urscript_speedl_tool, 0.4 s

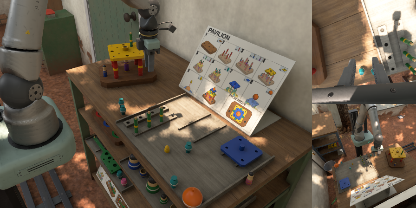R -25 488 922, 0 100 0, 34 0 -94, 31. Base. Camera 1533, 0 59 81, 100 0 0

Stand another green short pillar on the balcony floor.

speedl(in_tool([-0.001, 0.185, 0.072, 0.01, 0.00, -0.05]), a=5)
rq_move(182)
set_base([0.000, 0.000, 0.000])
